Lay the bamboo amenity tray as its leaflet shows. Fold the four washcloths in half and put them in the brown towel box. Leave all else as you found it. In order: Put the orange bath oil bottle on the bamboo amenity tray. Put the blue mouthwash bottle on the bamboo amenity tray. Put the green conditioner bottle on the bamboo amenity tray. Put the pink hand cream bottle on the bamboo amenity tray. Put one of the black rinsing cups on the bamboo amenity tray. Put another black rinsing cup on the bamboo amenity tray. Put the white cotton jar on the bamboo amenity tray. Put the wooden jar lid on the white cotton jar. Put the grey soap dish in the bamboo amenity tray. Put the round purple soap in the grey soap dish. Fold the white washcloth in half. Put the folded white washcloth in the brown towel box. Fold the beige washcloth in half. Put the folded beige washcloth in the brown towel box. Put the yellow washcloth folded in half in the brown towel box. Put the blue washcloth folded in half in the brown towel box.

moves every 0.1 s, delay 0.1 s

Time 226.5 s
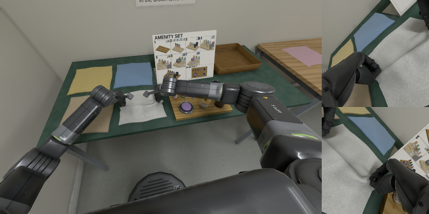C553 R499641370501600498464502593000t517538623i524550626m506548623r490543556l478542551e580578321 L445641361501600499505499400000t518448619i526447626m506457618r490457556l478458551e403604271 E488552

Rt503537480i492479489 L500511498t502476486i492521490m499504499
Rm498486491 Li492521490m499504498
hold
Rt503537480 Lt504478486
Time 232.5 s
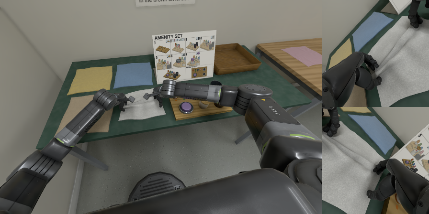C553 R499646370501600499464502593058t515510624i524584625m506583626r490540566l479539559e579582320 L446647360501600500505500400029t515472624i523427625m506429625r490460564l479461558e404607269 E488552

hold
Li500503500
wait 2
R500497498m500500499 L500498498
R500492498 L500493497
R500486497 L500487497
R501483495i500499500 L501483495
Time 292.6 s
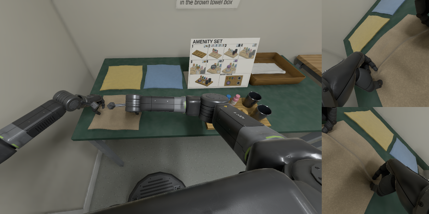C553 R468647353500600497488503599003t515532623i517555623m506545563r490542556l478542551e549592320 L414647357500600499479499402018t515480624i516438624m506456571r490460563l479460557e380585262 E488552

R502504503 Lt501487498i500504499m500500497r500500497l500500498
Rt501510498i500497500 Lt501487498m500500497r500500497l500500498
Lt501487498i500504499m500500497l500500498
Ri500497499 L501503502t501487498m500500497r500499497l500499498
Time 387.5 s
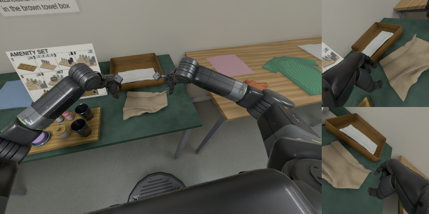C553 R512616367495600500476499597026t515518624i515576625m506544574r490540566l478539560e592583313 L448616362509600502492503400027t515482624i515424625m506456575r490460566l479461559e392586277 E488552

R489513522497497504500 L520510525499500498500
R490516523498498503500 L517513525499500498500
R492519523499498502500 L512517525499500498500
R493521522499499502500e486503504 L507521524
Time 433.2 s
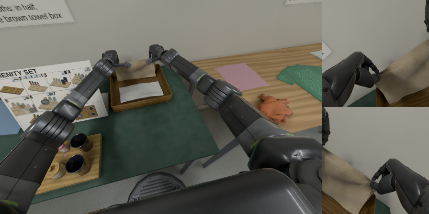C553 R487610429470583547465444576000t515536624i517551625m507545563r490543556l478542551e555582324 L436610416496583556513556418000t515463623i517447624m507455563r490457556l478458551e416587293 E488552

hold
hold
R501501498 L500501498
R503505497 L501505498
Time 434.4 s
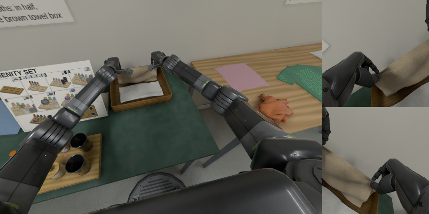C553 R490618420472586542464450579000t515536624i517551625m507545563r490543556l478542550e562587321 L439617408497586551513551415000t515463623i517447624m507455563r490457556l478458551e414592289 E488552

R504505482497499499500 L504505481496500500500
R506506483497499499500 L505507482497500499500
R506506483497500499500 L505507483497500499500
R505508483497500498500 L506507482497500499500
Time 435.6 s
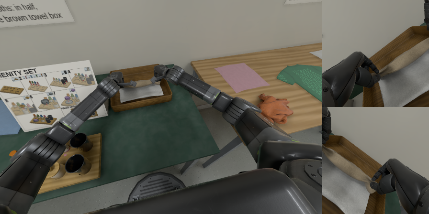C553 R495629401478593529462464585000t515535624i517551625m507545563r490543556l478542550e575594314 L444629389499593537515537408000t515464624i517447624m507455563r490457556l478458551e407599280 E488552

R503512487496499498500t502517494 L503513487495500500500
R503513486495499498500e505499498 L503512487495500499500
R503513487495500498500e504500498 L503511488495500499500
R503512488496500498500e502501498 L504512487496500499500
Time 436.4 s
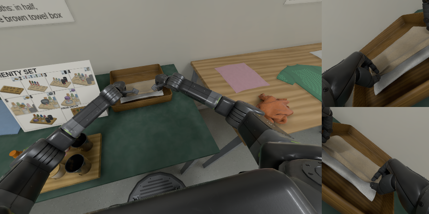C553 R498639391482597519460476588000t515535624i517550625m507545563r490543556l478542551e578596312 L447640379500597526515526405000t515464624i517447624m507455563r490457556l478458551e406602277 E488552

R502506494498500499500 L501506494498500499500
R501504495 L501506495
R501502497
L500501498499500500500
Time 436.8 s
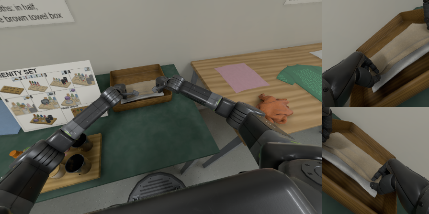C553 R498642390483597517459478589000t515535624i517550625m507545563r490543556l478542551e578597312 L447642377501597524515523404000t515464624i517447624m507455563r490457556l478458551e406603276 E488552

hold
hold
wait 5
R500499500499500499500t502514495i502491496m500500501r500500501l500500501 L500498499t502489496i501509496m500500501r500500501l500500501
R500498500498500499500t501501499i500506500m500498503r500499504 L501497500499500500500t501502499i499495500m500499503r500501502
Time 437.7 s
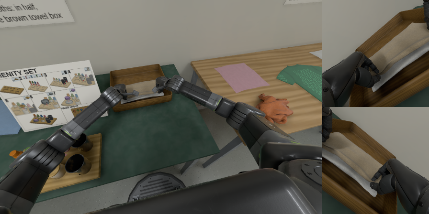C553 R498642390483597517459478589000t515535624i517550625m507545563r490543556l478542551e578597312 L447642377501597523515523404000t515464624i517447624m507455563r490457556l478458551e406603276 E488552

R499497501497500499500t500486500i498522501m500500506r500498509l501498505 L501497500497500500500t500516501i498480502m500501508r500502505l501502505
R499497500496500499500t500481500i498526501m499500507r500499506l501497508 L500496500496500499500t500520501i498475501m500501509r500503508l501503507
R499496500496500498500t500481500i498525500 L500495501496501499500t500519501i499477501r500502507l501502506
R499495498497500498500t500490500i499512500m500501504r500500502 L499494501497501499500t500510500i499490500m500501504l500501504
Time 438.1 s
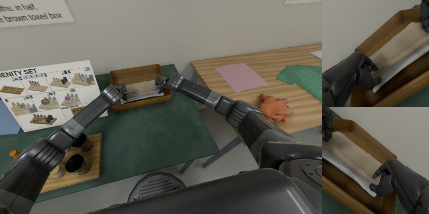C553 R498642390485598513459482589016t515525624i516567626m507544568r490541563l479540555e577596313 L448642377501598520516519403017t515475624i516431626m507456570r490459561l479460555e406602277 E488552

R499494498498500499500i500503500m500499504r500500502 L500494499497500500500t500503500r500500502
R499493499498500499500 L499493498i500501500m500500502
R500491499498500499500m500499502r500499501 L500491498498500500500r500500501
R500488498497500499500r500499501 L500488498498500499500
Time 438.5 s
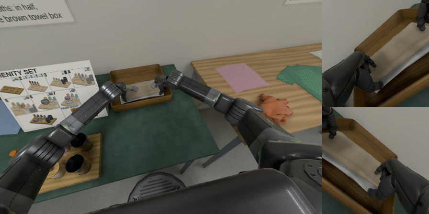C553 R498640389487599509459486590031t515515624i515579625m506543574r490541565l478539559e577594314 L448640377502599516515515402031t515485624i515421626m507457574r490460565l478461559e406600279 E488552

R501484498 L501485498497500499500
R501481498498500499500 L501483497497500500500
R501479497498500499500 L501480497498500500500
R500479496498500499500 L501479496498500500500
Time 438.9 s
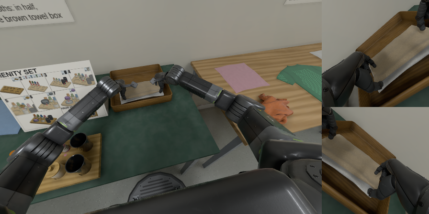C553 R498635389488599506459489591031t515515624i515578625m506543574r490540566l479539559e577591316 L448635376503599512515511402030t515485624i515422625m507456574r490460566l478461559e406598280 E488552

R501479495499500499500 L501480495
R502482494 L501481494
R502485495 L501485494
R501488495 L501489495
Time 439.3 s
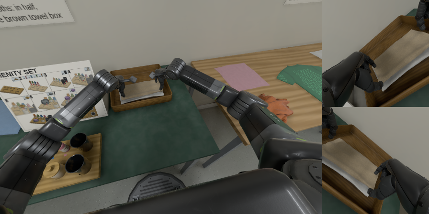C553 R499627387489599504459492591031t515515624i515578625m506543574r490540566l479539559e578588317 L448627375503599510515510402030t515485624i515422625m507456575r490460566l478461559e405595281 E488552

R500492497 L501494497
hold
R500499499
hold
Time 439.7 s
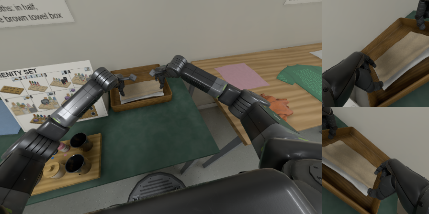C553 R499624386489599504459492591031t515515624i515578625m506543574r490540566l479539559e579587317 L449625374503599510515510402030t515485624i515422625m507456575r490460566l478461559e404595282 E488552

hold
R501493496 L501492496
R501486493 L502485493e496493502
R503478488 L503478489
R504474484e511489501 L503474484
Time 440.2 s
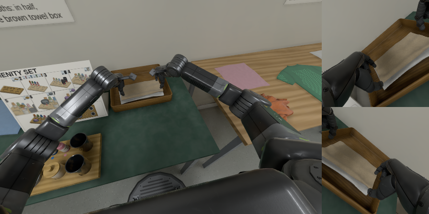C553 R499622385489599504459492591031t515515624i515578625m506543574r490540566l479539559e580587317 L449622372503599510515510402030t515485624i515422625m507456575r490460566l478461559e404594282 E488552

R505470477499500500500 L504472478499501499500
R504469472 L503470474
R504472468498501499500 L502471471498502499500
R503477468497502498500 L500475471496503499500
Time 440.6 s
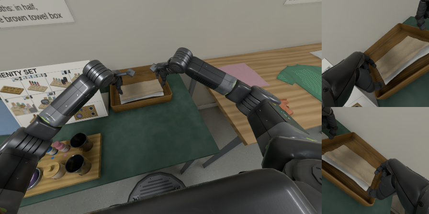C553 R501611377489599504459492591031t515515624i515578625m506543574r490540566l479539559e585583317 L450611365504599510515509402030t515484624i515422625m507456575r490460566l478461559e400591281 E488552

R502481470496502497500 L498481472495504498500
R500484473495502497500 L496486473495504498500
R499487476496502497500 L495489476496504498500
R498490479496502498500 L496490479496504498500
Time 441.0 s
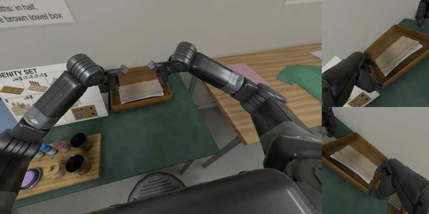C553 R502603365492600500461497592031t515515624i515578625m506543574r490540566l479539559e586580318 L450603354506600505510504401030t515484624i515422625m507456575r490460566l478461559e396589279 E488552

R499493482497501498500 L497492484497503498500
R500495486 L498494488497503499500
R500497491499500499500 L499497493
hold
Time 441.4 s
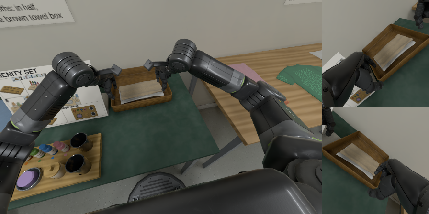C553 R502600358494600496463502593031t515515624i515578625m506543574r490540566l479539559e585579319 L449601347508600500506500400030t515484624i515422625m507456575r490460566l478461559e393588277 E488552

hold
L500499499
hold
B500501500
B500504500
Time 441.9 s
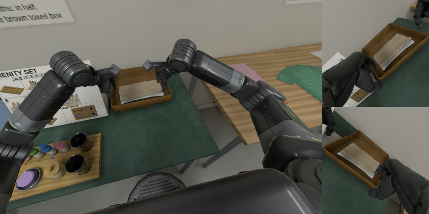C553 R502600357495600495463503593031t515515624i515578625m506543574r490540566l479539559e585579319 L448600346508600499505499400030t515484624i515422625m507456575r490460566l478461559e392588276 E488552

B501509501
B501515502
B501520502
B502524502
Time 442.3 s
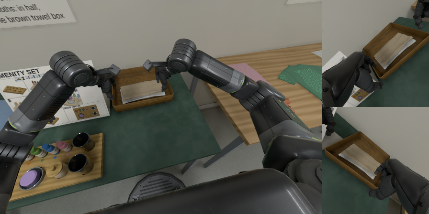C553 R502600357495600495463502593031t515515624i515578625m506543574r490540566l479539559e584579319 L448600346508600499505499400030t515484624i515422625m507456575r490460566l478461559e391588276 E488552

B502528503
B502533504
B502538504
R499499498 B503542504
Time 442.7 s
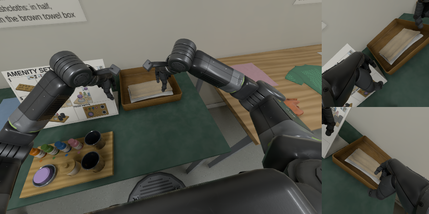C553 R502600357495600495463502593031t515515624i515578625m506543574r490540566l479539559e582579318 L448600346508600499505499400030t515484624i515422625m507456575r490460566l478461559e389588276 E488552

B503545504
B503549505
B503552506
B504556506
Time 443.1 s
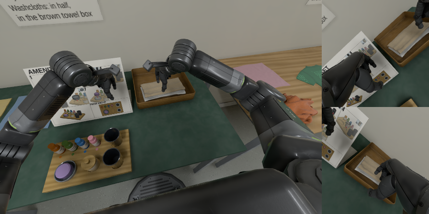C553 R502600357495600495463502593031t515515624i515578625m506543574r490540566l479539559e585579319 L448600346508600499505499400030t515484624i515422625m507456575r490460566l478461559e392588276 E488552

B504559506
B504561506
B504564507
B504566507
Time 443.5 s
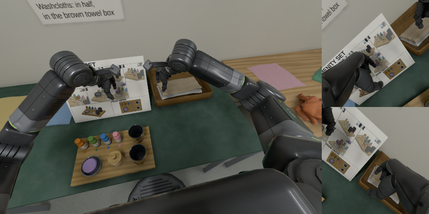C553 R502600357495600495463503593031t515515624i515578625m506543574r490540566l479539559e585579319 L448600346508600499505499400030t515484624i515422625m507456575r490460566l478461559e392588276 E488552

B504567507
B504569507
B504570507
B504570507
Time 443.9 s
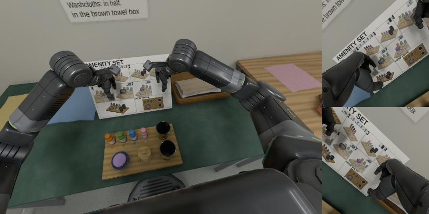C553 R502600357495600495463502593031t515515624i515578625m506543574r490540566l479539559e585579319 L448600346508600499505499400030t515484624i515422625m507456575r490460566l478461559e392588276 E488552

B505572507
B505570507
B504570507
B504568507
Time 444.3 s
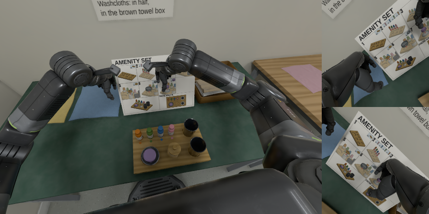C553 R502600357495600495463502593031t515515624i515578625m506543574r490540566l479539559e585579319 L448600346508600499505499400030t515484624i515422625m507456575r490460566l478461559e392588277 E488552

B504567507
B504566507
B504564507
B504563507
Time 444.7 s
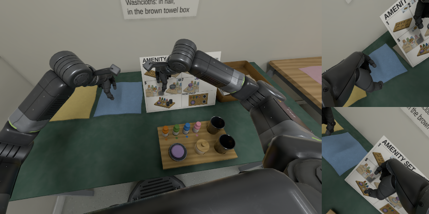C553 R502600357495600495463503593031t515515624i515578625m506543574r490540566l479539559e585579319 L449600346508600499505499400030t515484624i515422625m507456575r490460566l478461559e393588277 E488552

B504560506
B503557506
B503554506
B503551505
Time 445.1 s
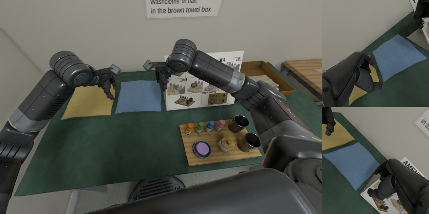C553 R502600357495600495463503593031t515515624i515578625m506543574r490540566l479539559e586579319 L449600346508600499505499400030t515484624i515422625m507456575r490460566l478461559e393588276 E488552

B503548504
B503543504
B503539504
B502535504
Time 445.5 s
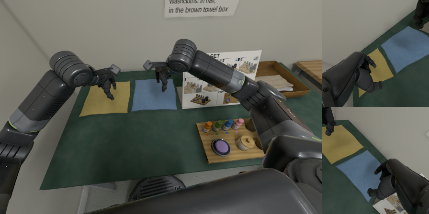C553 R502600357495600495463503593031t515515624i515578625m506543574r490540566l479539559e586579319 L449600346508600499505499400030t515484624i515422625m507456575r490460566l478461559e393588277 E488552

B502531503
B502527503
B502521502
B501517502
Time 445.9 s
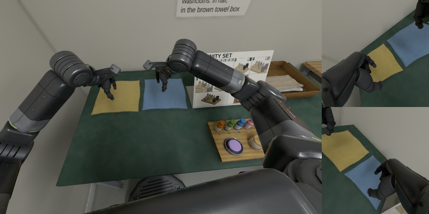C553 R502600357495600495463503593031t515515624i515578625m506543574r490540566l479539559e586579319 L449600346508600499505499400030t515484624i515422625m507456575r490460566l478461559e393588277 E488552

B501512501
B500507501
hold
hold
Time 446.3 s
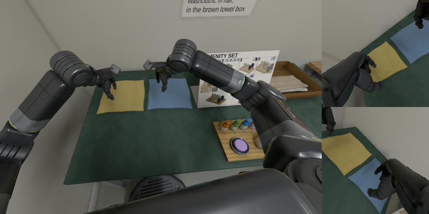C553 R502600357495600495463503593031t515515624i515578625m506543574r490540566l479539559e586579319 L449600346508600499505499400030t515484624i515422625m507456575r490460566l478461559e393588277 E488552

hold
hold
hold
hold
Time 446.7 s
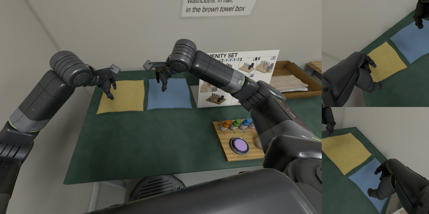C553 R502600357495600495463502593031t515515624i515578625m506543574r490540566l479539559e585579319 L448600346508600499505499400030t515484624i515422625m507456575r490460566l478461559e392588277 E488552

hold
hold
R494501502501501500500t500501500i500499500 L496501504501501500500t500499500i500501500
R487504506501502501500t500504500i500496500 L490503510501502500500t500496500i500504500m500500499
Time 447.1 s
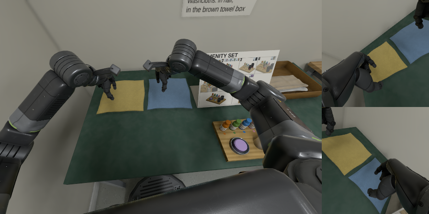C553 R502600357495600495463502593031t515515624i515578625m506543574r490540566l479539559e585579319 L448600346508600499505499400030t515484624i515422625m507456575r490460566l478461559e392588277 E488552

R481508511502503501500t501509499i501491499m500500498r500500498l500501499 L484507516502503500500t501491499i501509499m500500498r500500498l501499499
R479510514502504501500t500503500i500497500m500501500r500500501l501500500 L481510519502503500500t500499500i500501500m499500500r500500501l501500500
R477513517502504501500t500498500i500502500m500500501r500500501l500500501 L480513521502504500500t500502500i500498500m500500501r500500501
R476516519502504501500m500500501 L479515523503504500500m500500501r500500501l500500501
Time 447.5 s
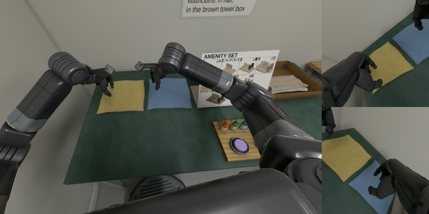C553 R494604362493600498467500595022t515521624i516572625m506544573r490540565l479539559e579581321 L442604353508600501501501400023t515480624i515427625m506456574r490460565l479461559e391588275 E488552

R475519518502504501500t500497500 L479517524503504500500
R475519517502504500500 L478518523502503500500
R476518516502503500500 L478517523501503500500
R478519517501503501500 L478518525501502500500
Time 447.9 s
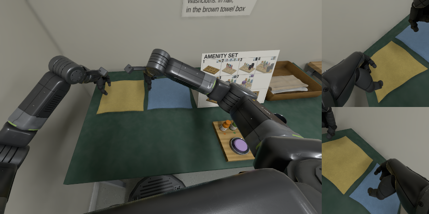C553 R484612370493600500473498596028t515517624i515576625m506544574r490540566l478539560e568584322 L433611363508600503495503400028t515483624i515424625m506456574r490460566l479461560e390589273 E488552

R479521519501502501500 L478521525501502500500
R481524520 L479523523
R481525521500501500500 L479525522
R481525521 L480525522500500501500
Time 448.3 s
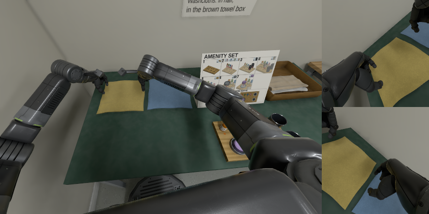C553 R475621378493600500475498597028t515517624i515576625m506544574r490540566l478539560e558586322 L424621373509600502493503400028t515483624i515424625m506456574r490460566l479461560e392590275 E488552

R483524520499500500500 L482525521499500501500
R487523517498500500500e474497500 L484523519498500500500
R490523514498500500500 L488523515498500500500
R493522510498500500500 L491522511498500501500
